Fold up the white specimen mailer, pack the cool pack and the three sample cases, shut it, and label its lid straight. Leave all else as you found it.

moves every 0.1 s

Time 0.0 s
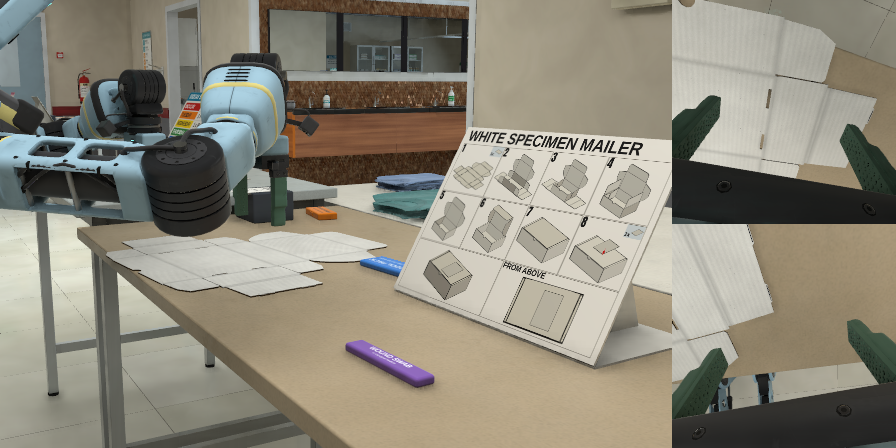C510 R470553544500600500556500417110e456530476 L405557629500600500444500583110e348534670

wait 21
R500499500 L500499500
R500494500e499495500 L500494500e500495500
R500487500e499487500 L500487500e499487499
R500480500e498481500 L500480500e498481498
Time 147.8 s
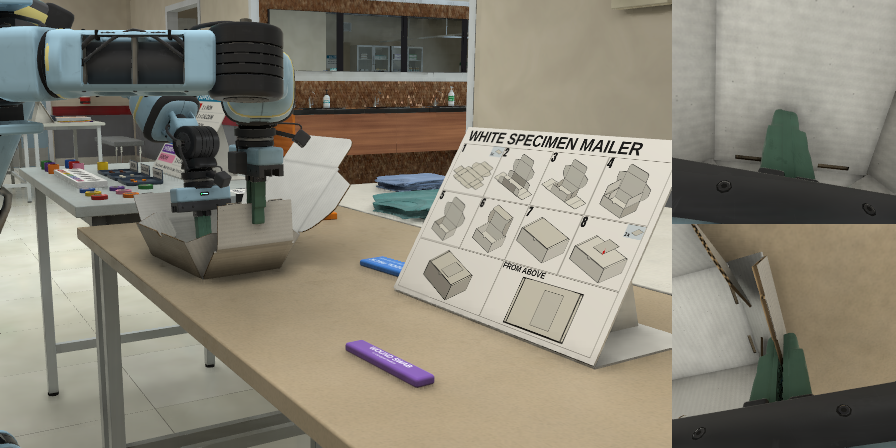C510 R465559577500600500557500418002e471495501 L433584629507599489413501451000e374488670

R495495509
R496496509
R497498507
R499500505
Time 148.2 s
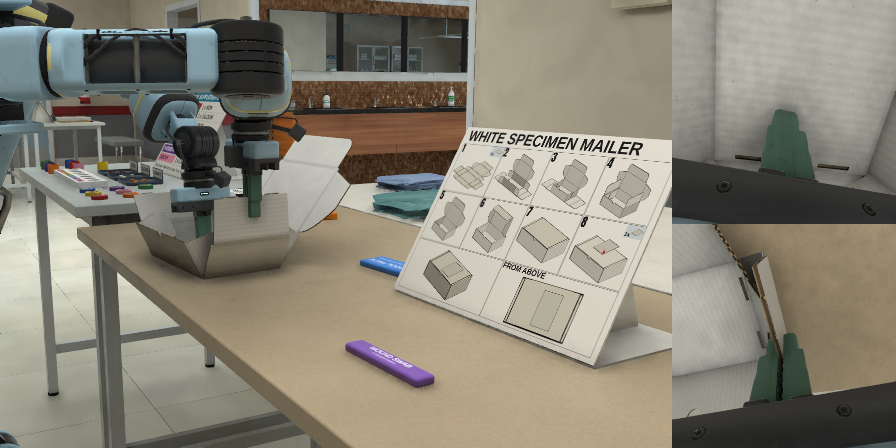C510 R463557579500600500557500418002e471494503 L433584629507599489413501451000e374488670

R500501503
hold
hold
L499506500500500501514
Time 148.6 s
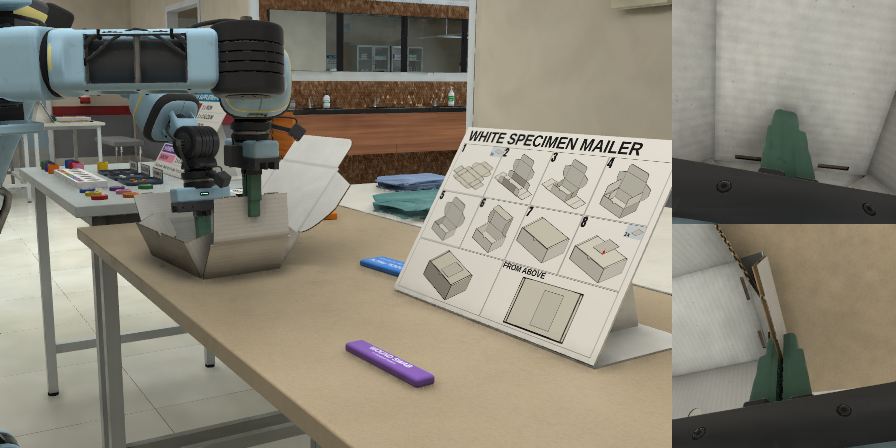C510 R463557579500600500557500418002e471494504 L433584629507599489413501451000e374488670

L499500500500499501516
L499490501501499500500
L499479501502499500514
L499473501502498500500
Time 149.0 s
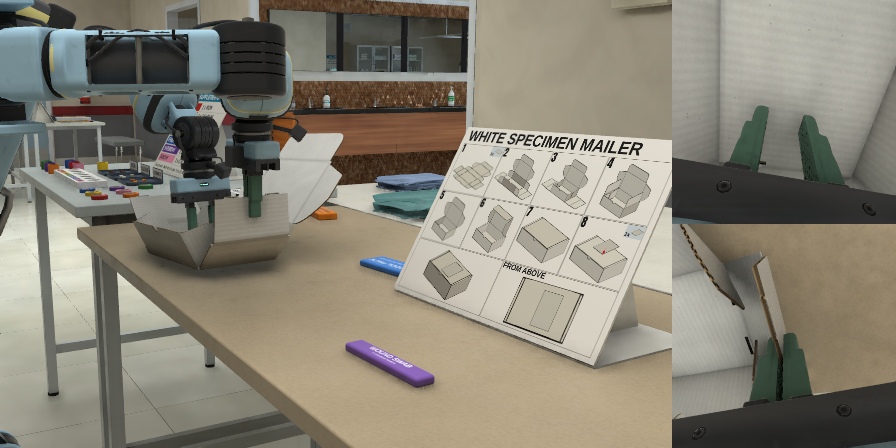C510 R463557580499600500557501418002e471494504 L433577629507599492414501449030e374484670

L498474501502498501524
L498474504503498501500
L496472505503498501533
L495473506503498501500
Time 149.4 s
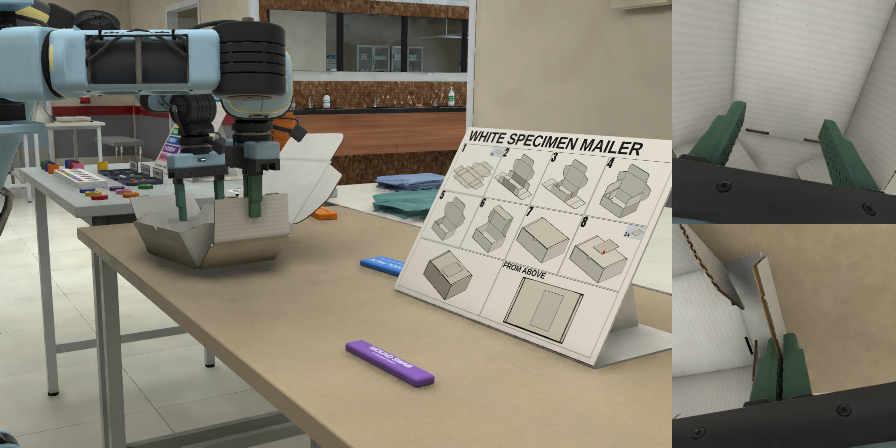C510 R463557580499600500557501418002e471494503 L431565631506600496416503447075e371476670

L493477507503498501524
L492486510503498501500
L491494512503498501508e493491502
L489498516503498501500e491492504
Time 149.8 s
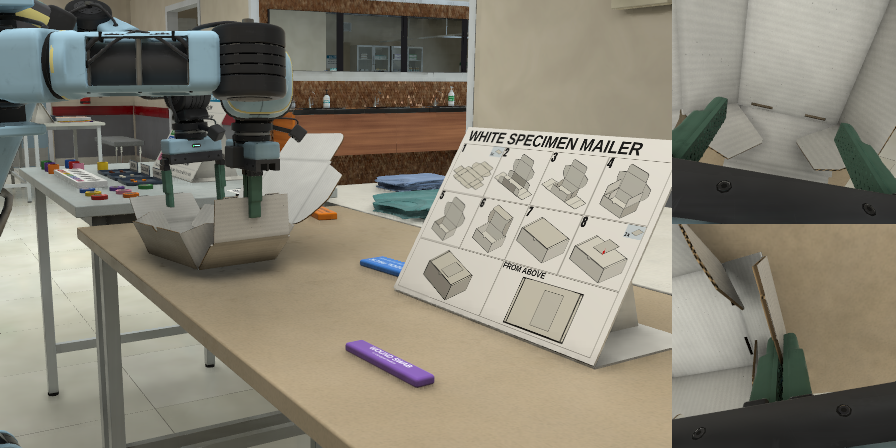C510 R463558580499600500557501418002e471494503 L427560636505600501417504444099e367470671

L486500519502499501503e487495508
L487501518
L489506513501499501500
L495502507
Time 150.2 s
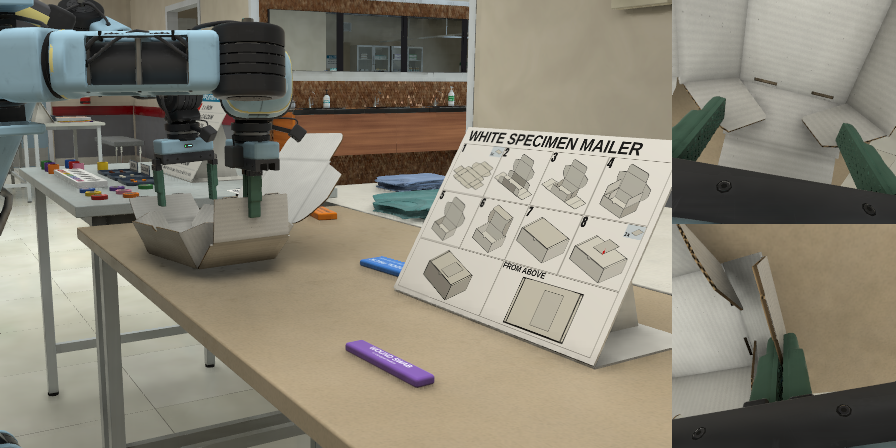C510 R463557580499600500557501418002e471494503 L422560642504600503418505443102e362469675

L498501502
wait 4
L500500499
hold
hold
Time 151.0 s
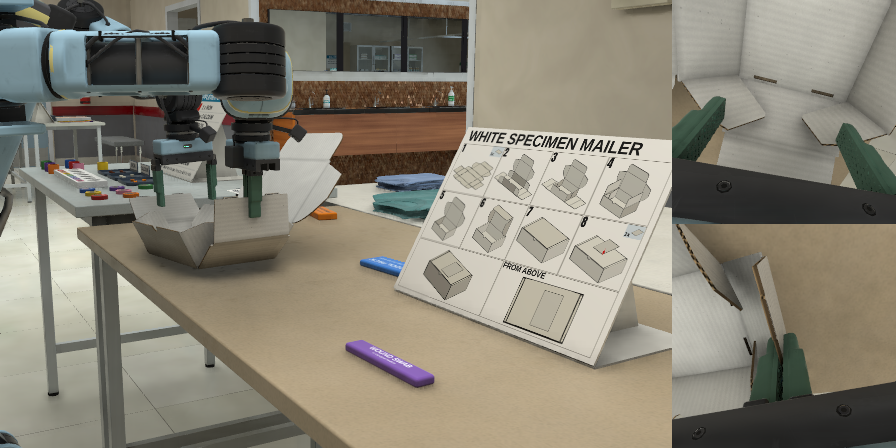C510 R463557580499600500557501418002e471494503 L422560642504600503418505443102e361469675

hold
R500503500 L499500501
R500506500 L497501503
R500506500 L496502506
R500506500 L496502507
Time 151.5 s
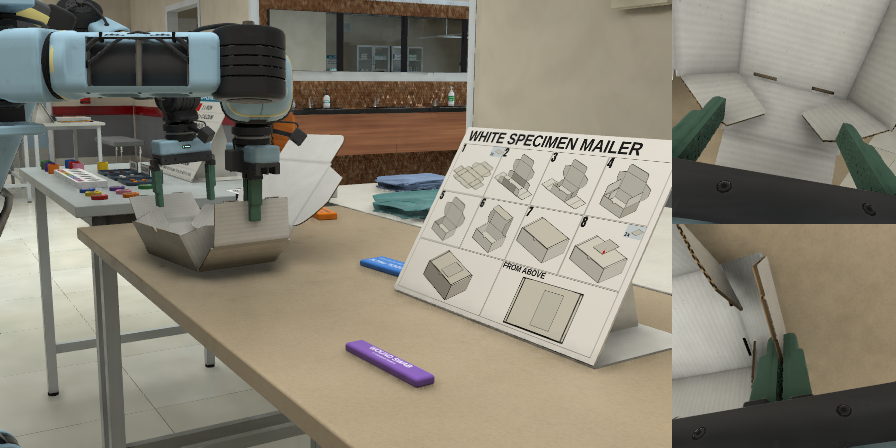C510 R463559580499600500557501418002e471495504 L421561644504600503418505443102e360469676

R500506500 L496502507
R500506500 L496502507500500500504
R500504500 L497502505
L498501504500500500497e495505505
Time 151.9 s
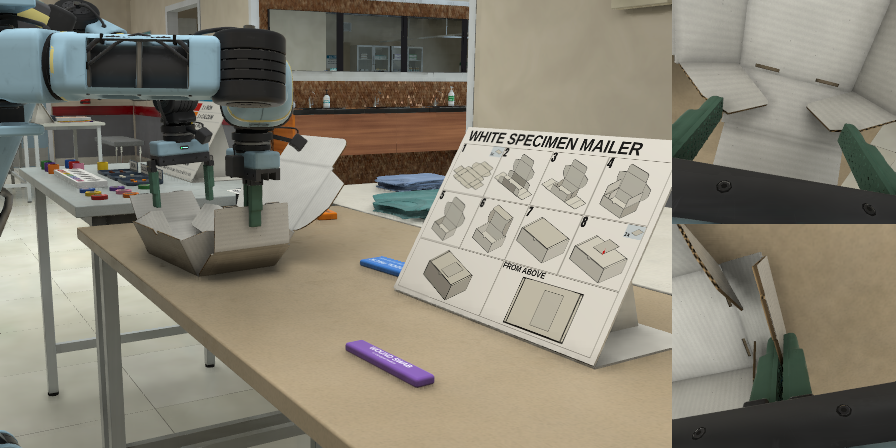C510 R463561580499600500557501418002e471496504 L420561646504600503418505443106e358470677

hold
hold
L500501500
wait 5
R499499500
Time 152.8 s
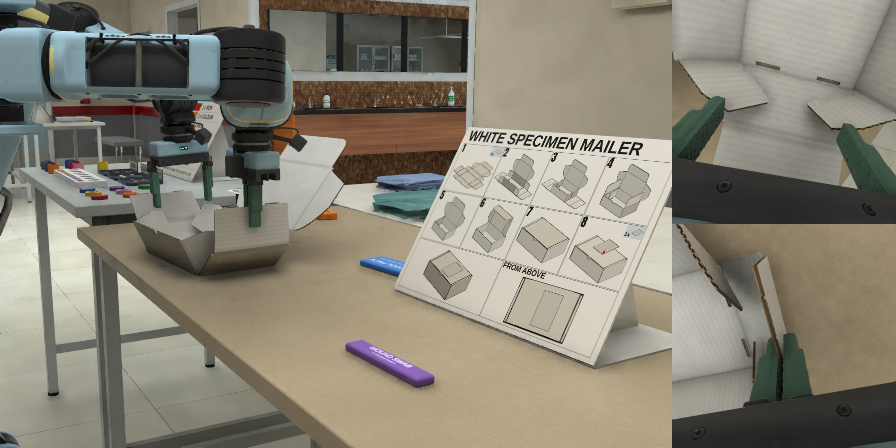C510 R463561580499600500557501418002e471496504 L419562647504600503418505443103e357471678

hold
hold
hold
L500503501
L500506502
